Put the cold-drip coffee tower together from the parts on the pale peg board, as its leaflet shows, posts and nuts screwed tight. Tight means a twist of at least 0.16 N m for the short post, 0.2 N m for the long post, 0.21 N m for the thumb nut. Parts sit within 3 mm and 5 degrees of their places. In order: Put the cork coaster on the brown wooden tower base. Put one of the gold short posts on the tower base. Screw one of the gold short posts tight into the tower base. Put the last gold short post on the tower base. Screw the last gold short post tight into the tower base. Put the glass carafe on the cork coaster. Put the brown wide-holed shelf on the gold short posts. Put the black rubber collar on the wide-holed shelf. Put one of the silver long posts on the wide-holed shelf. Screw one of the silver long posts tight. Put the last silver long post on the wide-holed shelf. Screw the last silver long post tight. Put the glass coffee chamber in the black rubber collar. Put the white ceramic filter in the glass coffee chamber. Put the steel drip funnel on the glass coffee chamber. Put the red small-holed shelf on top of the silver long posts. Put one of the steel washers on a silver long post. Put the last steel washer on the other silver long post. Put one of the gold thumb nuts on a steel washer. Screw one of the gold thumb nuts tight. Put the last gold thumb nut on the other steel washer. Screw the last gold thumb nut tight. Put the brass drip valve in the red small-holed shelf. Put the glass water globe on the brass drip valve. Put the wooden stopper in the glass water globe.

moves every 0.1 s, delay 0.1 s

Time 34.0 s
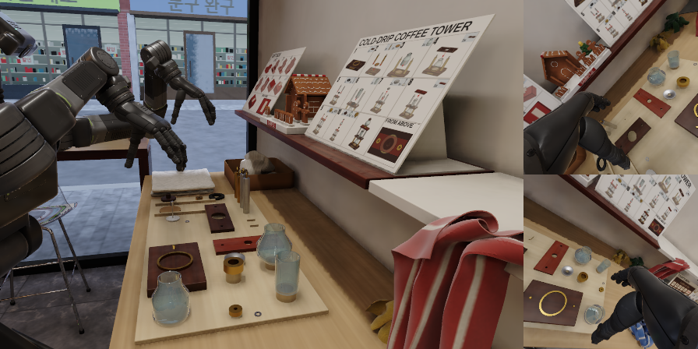C517 R445549437500600499600500498096t515488623i521606624m504606625r487607622l472604602e417525362 L450536523501600500400501502096t515512623i521394624m504394625r487393622l472396602e401544573

Le501501499
hold
hold
hold
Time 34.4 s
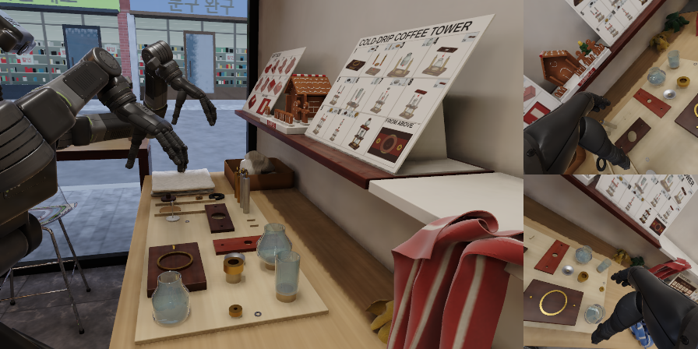C517 R446550437500600499600500498096t515488623i521606624m504606625r487607622l472604602e417525362 L451537524500600500400500502096t515512623i521394624m504394625r487393622l472396602e401544573

B505493500
B512482500
B517475500
R504501493501500500500 B517475500
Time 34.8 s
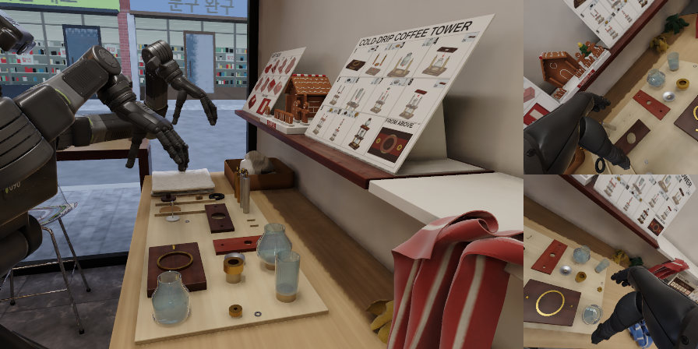C517 R449549431500600499600500498096t515488623i521606624m504606625r487607622l472604602e420525355 L454537518501600500400501501096t515512623i521394624m504394625r487393622l472396602e406544566

B510485500
L497499504500500500500
hold
L494498508
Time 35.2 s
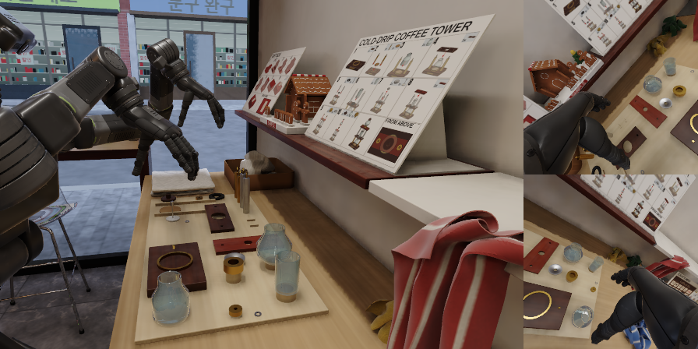C517 R452549426500600499600500498096t515488623i521606624m504606625r487607622l472604602e423525352 L457537513501600501400501502096t515512623i521394624m504394625r487393622l472396602e408544563

hold
hold
hold
hold
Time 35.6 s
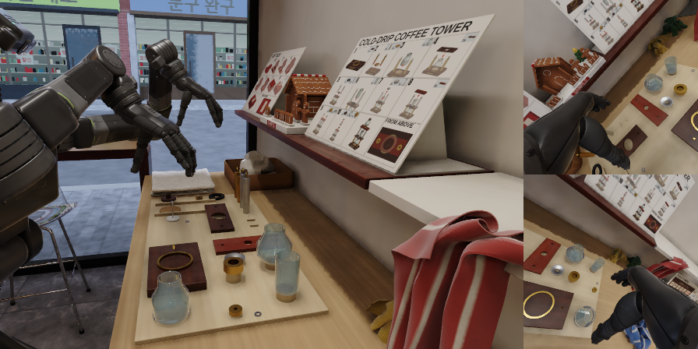C517 R453550426500600499600500498096t515488623i521606624m504606625r487607622l472604602e423525352 L457537513500600500400500502096t515512623i521394624m504394625r487393622l472396602e408544563

R497498501
hold
hold
hold
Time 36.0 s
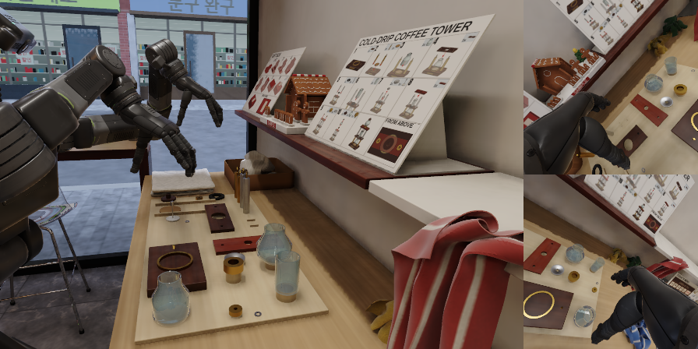C517 R452549427500600499600500498096t515488623i521606624m504606625r487607622l472604602e423525352 L457537514501600500400501502096t515512623i521394624m504394625r487393622l472396602e408544563

Lr500504501
Li501500500m501500500r500524499l501512505
Li502500500m502500500r501557481l504543504
Li502500500r502559455l507562480
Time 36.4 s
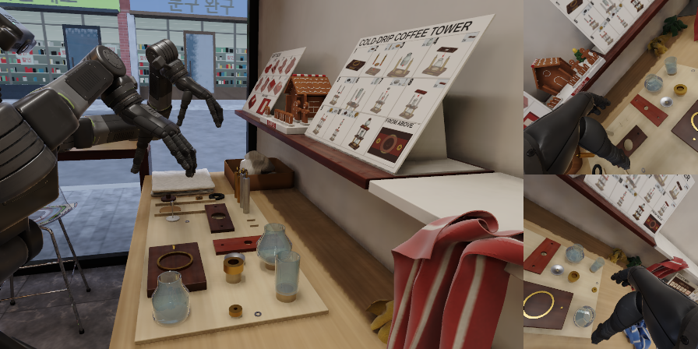C517 R452549427500600499600500498096t515488623i521606624m504606625r487607622l472604602e423525352 L457537513500600500400500502096t515512623i522395624m505394625r487424619l473414609e408544563

Lr503536450l505548456
Lr501510468l502520458
Lr501501489l500501477
Ll501500495
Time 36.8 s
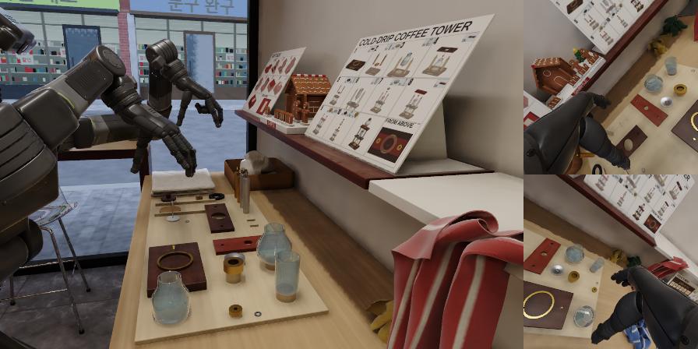C517 R452549427500600499600500498096t515488623i521606624m504606625r487607622l472604602e423525352 L457537513501600500400501502096t515512623i523394624m506394625r490461570l478461563e408544563

L497502501t500496501i500507501m500504500r500499496l501500497
L493511508500498500500t500495501m500505500r500499497e481500515
L487523516500496500500t500496501m500505500l500499498e464503527
L479535526500495500500t500497501m500501500e448507533
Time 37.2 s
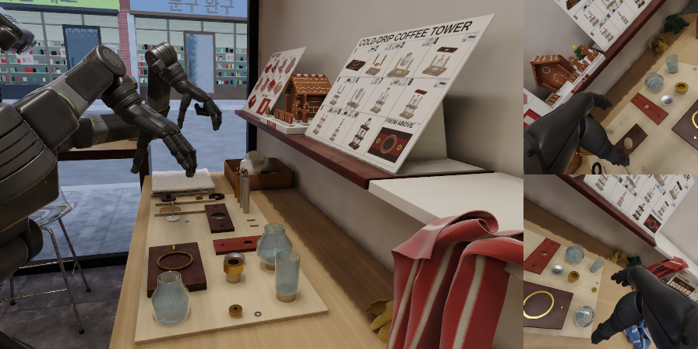C517 R452549426500600499600500498096t515488623i521606624m504606625r487607622l472604602e423525352 L454542517501600501400501499093t515508624i523401625m506399625r490460566l479461560e400544569

L475543531500494500500t500491502i500504501m500503501r500500499l500500499e436511534
L473546534500494499500t500497500i501500500m500503500e424503530
L473546534500494500500t500495501i500503501m500503500
L473545533500494500500t500490501i500506501m500506500r500500497l500500498
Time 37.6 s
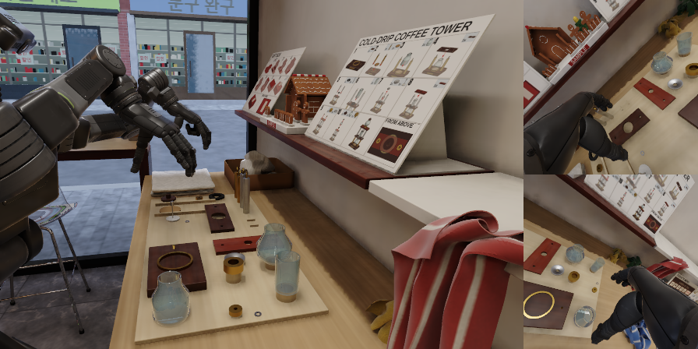C517 R452549427500600499600500498096t515488623i521606624m504606625r487607622l472604602e423525352 L444562532501600501401501490085t515502625i524403626m506402625r490460566l479461559e370545581

L473546532500493500500t500502499i500499500m501500500r500500501l500500501
L474547531500493500500i500496499r500500501l500500501
L475548532500493499500e445468489
L476548534500494499500e456476488
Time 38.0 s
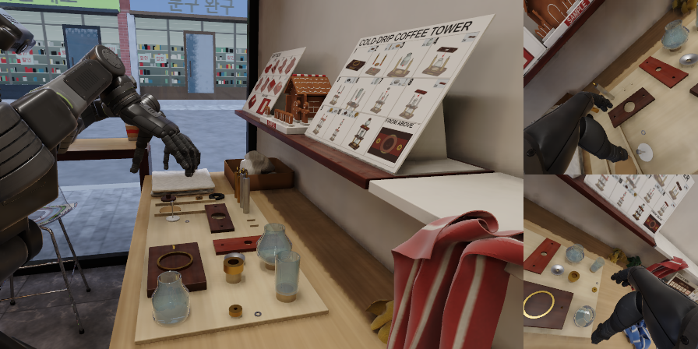C517 R452549426500600499600500498096t515488623i521606624m504606625r487607622l472604602e423525352 L433583546501600501402501480086t515503624i523402626m507402626r490460566l478461560e340531580

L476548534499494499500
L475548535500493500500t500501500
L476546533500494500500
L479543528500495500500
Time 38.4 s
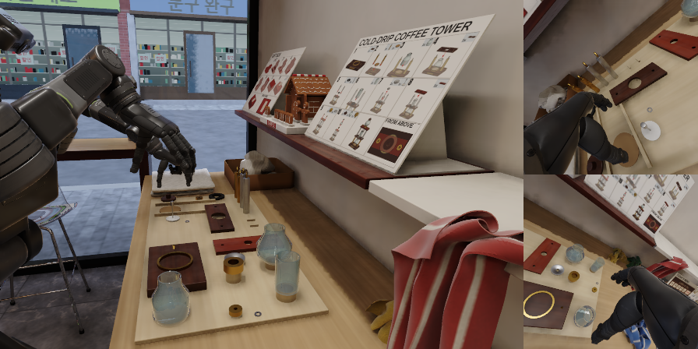C517 R452549427500600499600500498096t515488623i521606624m504606625r487607622l472604602e423525352 L422604560501600500404501471088t515505624i523402625m507402625r490460566l478461560e330524576

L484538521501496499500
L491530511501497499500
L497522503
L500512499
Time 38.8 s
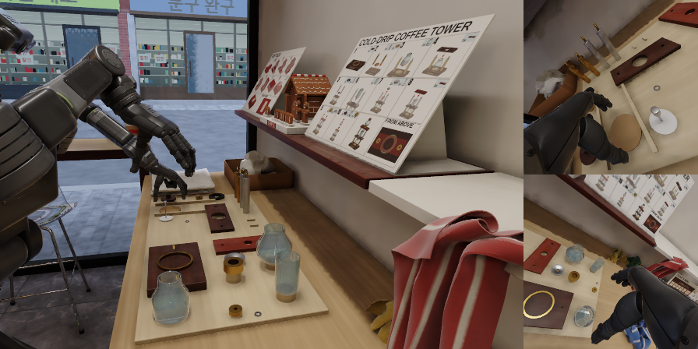C517 R452549427500600499600500498096t515488623i521606624m504606625r487607622l472604602e423525352 L418618566502600500406502467088t515505624i523402625m507402625r490460566l478461560e330527577

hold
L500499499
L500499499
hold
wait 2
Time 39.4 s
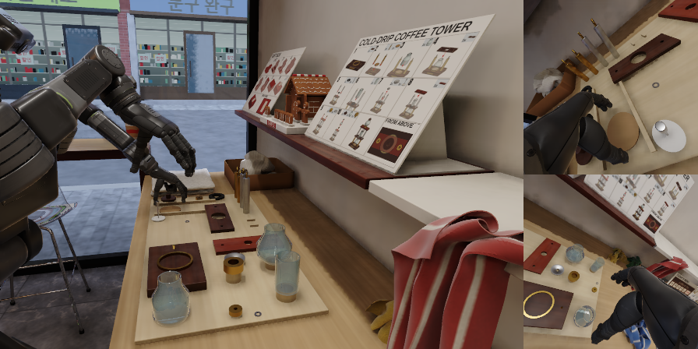C517 R452549427500600499600500498096t515488623i521606624m504606625r487607622l472604602e423525352 L418619566502600501406502467088t515505624i523402625m507402625r490460566l478461560e330528578

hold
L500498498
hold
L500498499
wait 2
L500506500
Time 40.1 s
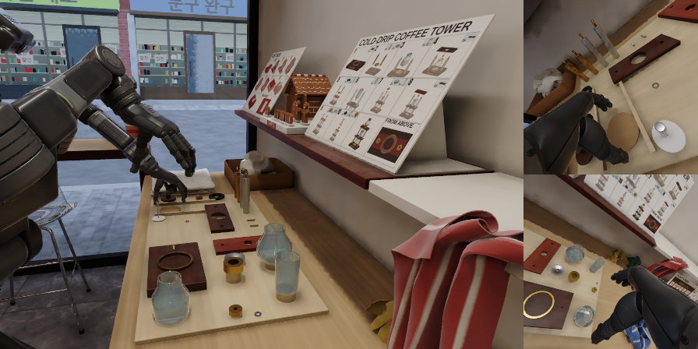C517 R452549427500600499600500498096t515488623i521606624m504606625r487607622l472604602e423525352 L418619566502600501406502467088t515505624i523402625m507402625r490460566l478461560e330528578

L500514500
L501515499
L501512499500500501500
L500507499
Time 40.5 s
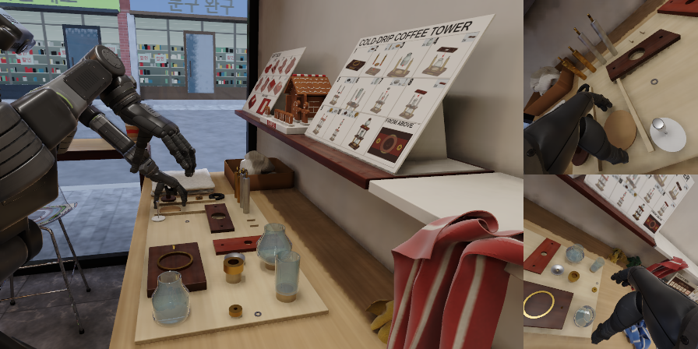C517 R452549427500600499600500498096t515488623i521606624m504606625r487607622l472604602e423525352 L418624566502600501406502467088t515505624i523402625m507402625r490460566l478461560e333531579

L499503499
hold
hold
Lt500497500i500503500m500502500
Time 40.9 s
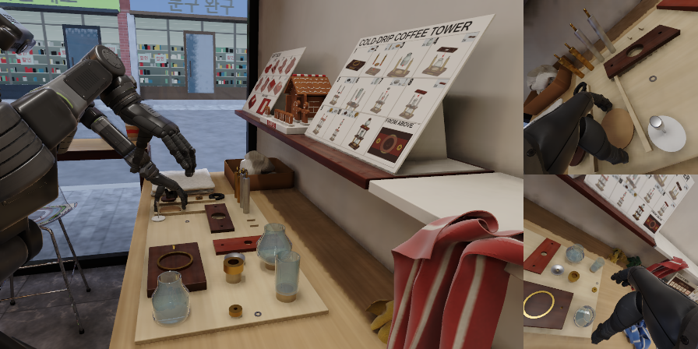C517 R452549427500600499600500498096t515488623i521606624m504606625r487607622l472604602e423525352 L418625566501600501406501467087t515504624i523403625m507402625r490460566l478461560e333532579

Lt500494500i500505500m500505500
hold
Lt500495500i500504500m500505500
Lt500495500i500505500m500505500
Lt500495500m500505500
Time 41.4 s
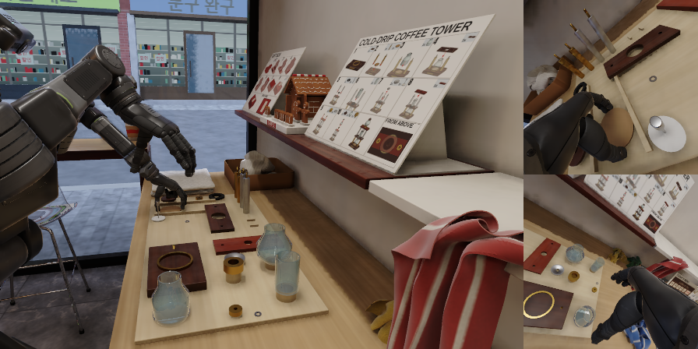C517 R452549427500600499600500498096t515488623i521606624m504606625r487607622l472604602e423525352 L418625566501600501406501467075t515498624i523408625m507408625r490460566l478461560e333532579

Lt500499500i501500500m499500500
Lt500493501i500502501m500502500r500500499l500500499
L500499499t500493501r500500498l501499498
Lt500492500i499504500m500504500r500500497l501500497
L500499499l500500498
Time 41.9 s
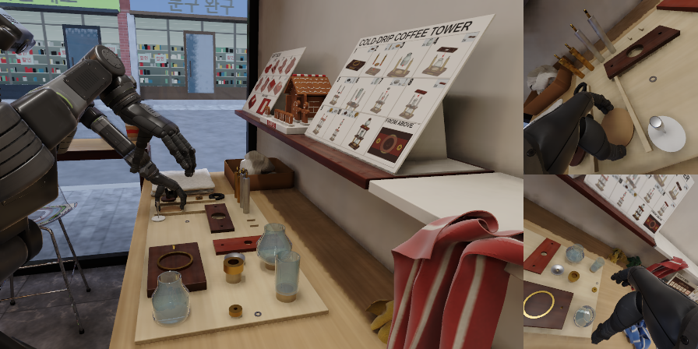C517 R452549427500600499600500498096t515488623i521606624m504606625r487607622l472604602e423525352 L418625566501600501406501467070t515495625i524410626m507410625r490460564l479461558e333531579

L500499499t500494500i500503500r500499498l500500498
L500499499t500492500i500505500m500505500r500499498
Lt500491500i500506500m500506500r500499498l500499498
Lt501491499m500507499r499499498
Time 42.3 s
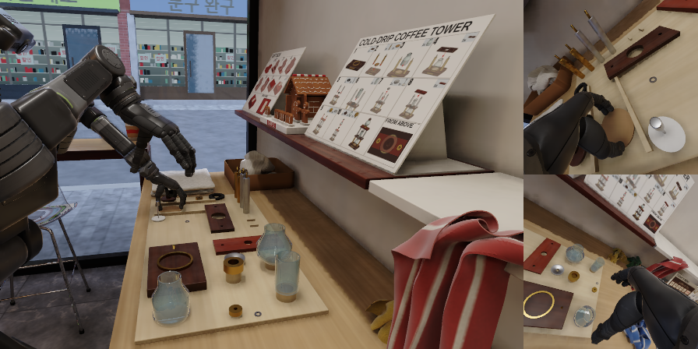C517 R452549427500600499600500498096t515488623i521606624m504606625r487607622l472604602e423525352 L418625566501600501406501467061t515489625i523415626m506412626r490459562l479461556e333531579

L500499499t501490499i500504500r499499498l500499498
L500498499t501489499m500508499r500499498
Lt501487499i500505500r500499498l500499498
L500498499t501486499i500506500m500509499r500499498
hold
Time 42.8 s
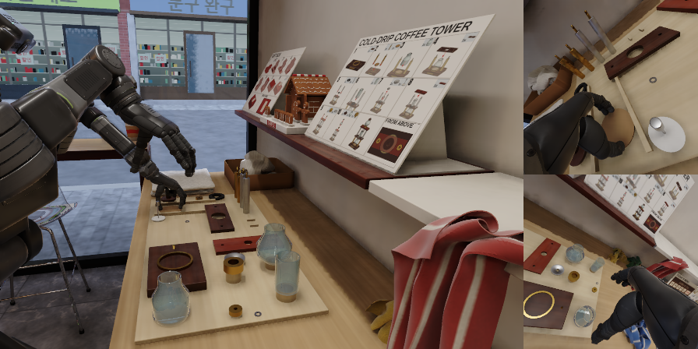C517 R452549427500600499600500498096t515488623i521606624m504606625r487607622l472604602e423525352 L418625566501600501406501467060t515489625i523416626m506412626r490458558l478459553e333531579

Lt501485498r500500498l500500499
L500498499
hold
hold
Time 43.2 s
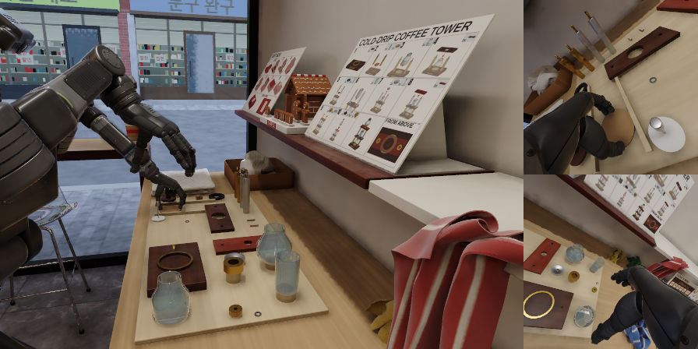C517 R452549427500600499600500498096t515488623i521606624m504606625r487607622l472604602e423525352 L418624566501600501406501467060t515489624i524416626m506412626r490458556l478459552e333531579

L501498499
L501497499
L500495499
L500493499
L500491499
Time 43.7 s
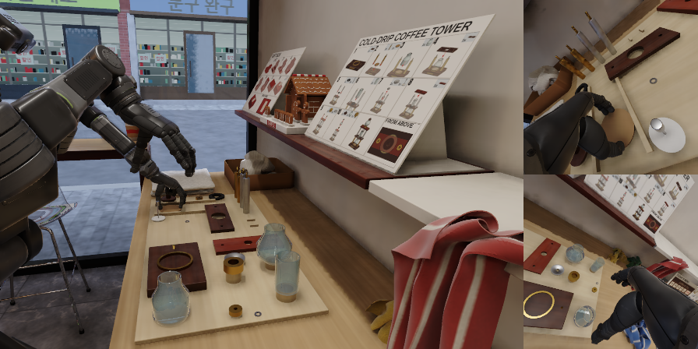C517 R452549427500600499600500498096t515488623i521606624m504606625r487607622l472604602e423525352 L418623566501600501406501467060t515489624i524416626m506412626r490458556l478459552e332530579

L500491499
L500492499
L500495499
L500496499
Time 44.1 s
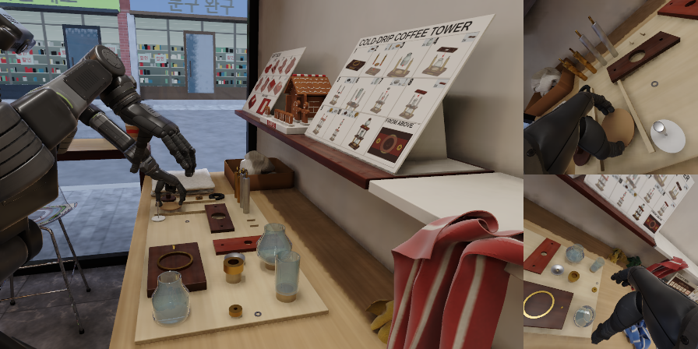C517 R452549427500600499600500498096t515488623i521606624m504606625r487607622l472604602e423525352 L418620566501600501406501467060t515489624i524416626m506412626r490458556l478459552e331529578

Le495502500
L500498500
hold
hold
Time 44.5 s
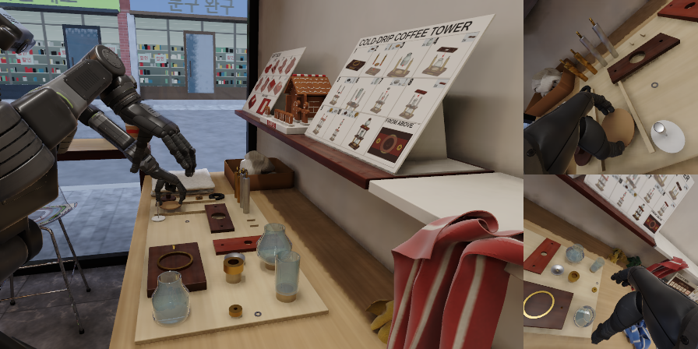C517 R452549427500600499600500498096t515488623i521606624m504606625r487607622l472604602e423525352 L418619566501600501406501467060t515489624i524416626m506412626r490458556l478459552e330529578

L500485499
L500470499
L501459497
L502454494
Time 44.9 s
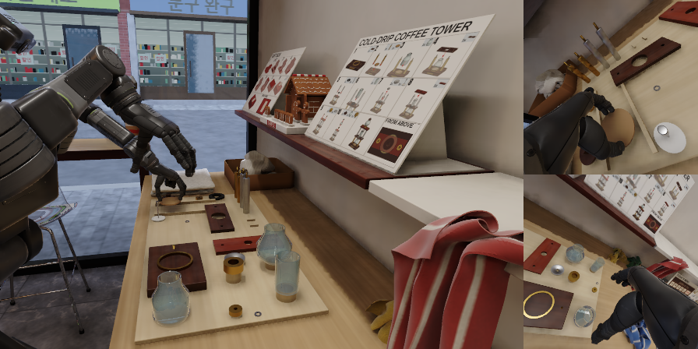C517 R452549427500600499600500498096t515488623i521606624m504606625r487607622l472604602e423525352 L418611566501600501406501467060t515489624i524416626m506412626r490458556l478459552e327524576

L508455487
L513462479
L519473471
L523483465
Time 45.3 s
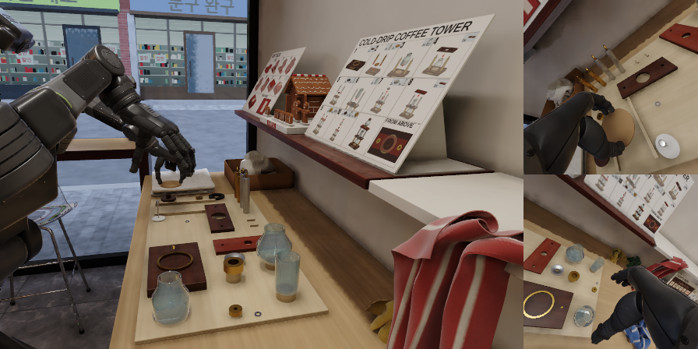C517 R452549427500600499600500498096t515488623i521606624m504606625r487607622l472604602e423525352 L422594560501600501406501467060t515489624i524416626m506412626r490458556l478459552e328521575

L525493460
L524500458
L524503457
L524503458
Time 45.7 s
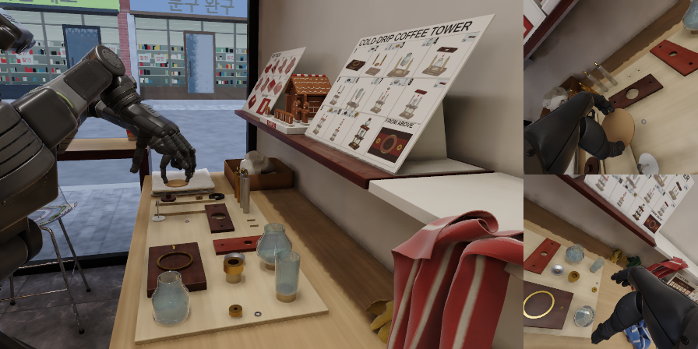C517 R452549427500600499600500498096t515488623i521606624m504606625r487607622l472604602e423525352 L432592543501600501406501467060t515489624i524416626m506412626r490458556l478459552e348534582

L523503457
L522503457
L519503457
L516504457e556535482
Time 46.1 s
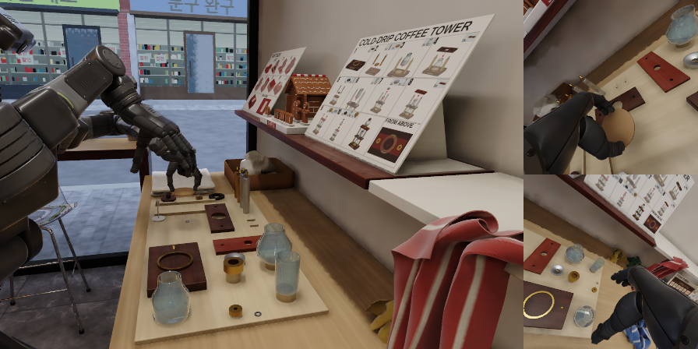C517 R452549427500600499600500498096t515488623i521606624m504606625r487607622l472604602e423525352 L442594525501600500406501467060t515489624i524416626m506412626r490458556l478459552e374554580

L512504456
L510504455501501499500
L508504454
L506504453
